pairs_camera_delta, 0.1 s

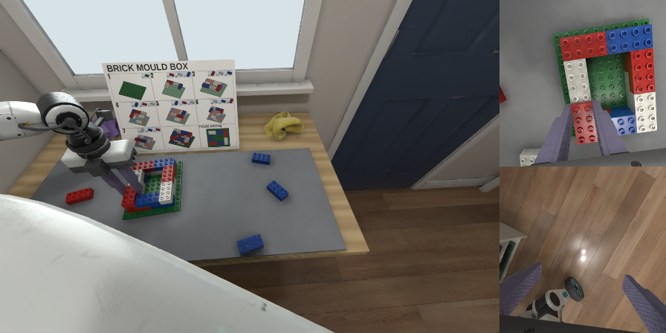R 539 318 270, 0 63 78, 39 72 -58, 128. L -342 66 553, 0 63 77, 98 -14 11, 30. Base. Head 22 51. Camera 531, 0 -63 -78

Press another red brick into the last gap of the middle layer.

R: position x=+0 y=+0 z=+0 | L: position x=+0 y=+3 z=+6 rotation rx=+0.2 ry=+0.0 rz=+0.0 grip=-30 | base forward=+0 left=+0 turn_left=+0.0 | head pan=-0.1 tilt=+0.0
